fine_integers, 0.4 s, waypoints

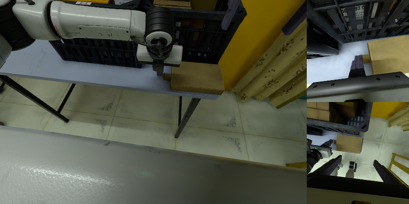R 474 -183 255, 0 0 -100, 0 -100 0, 128. L 514 37 23, 38 0 -93, 1 -100 0, 0. Camera 136 9 432, 50 7 -86, 14 -99 0
47405,-18290,25517,-31416,7,8,12800,51383,3724,2341,-30817,-112,-6052,0

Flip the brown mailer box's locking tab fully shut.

47400,-18286,25522,-31414,4,7,12800,51421,2833,1517,-30830,-153,-6006,46
